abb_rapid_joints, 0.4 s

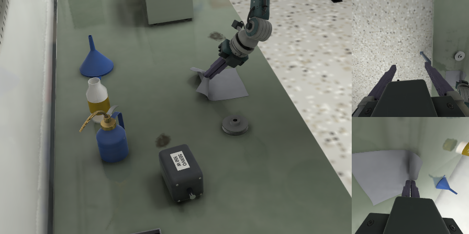R joints -38 2 15 83 -29 -64 14, -50 -397 46, -33 -55 -77, -3 -81 59, 2. L joints 67 8 -85 108 69 -98 97, 241 -13 294, 0 0 -100, 0 -100 0, 80. Torso joints 792. Camera 1156 -660 897, -77 9 -63, 18 98 -7
T_ROB_R: MoveAbsJ [-38.4,2.2,14.9,83.4,-29.5,-64.1,13.6], vmax, fine, tool0;
T_ROB_R: g_MoveTo 2.2;
T_ROB_L: MoveAbsJ [67.3,8.4,-85.1,107.6,68.8,-97.9,96.7], vmax, fine, tool0;
T_ROB_L: g_MoveTo 80.0;
Set_torso [792.2];

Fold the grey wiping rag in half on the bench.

T_ROB_R: MoveAbsJ [-26.1,-8.2,7.0,57.1,-64.3,-71.8,48.0], vmax, fine, tool0;
T_ROB_R: g_MoveTo 4.5;
T_ROB_L: MoveAbsJ [67.3,8.5,-85.1,107.6,68.8,-97.8,96.7], vmax, fine, tool0;
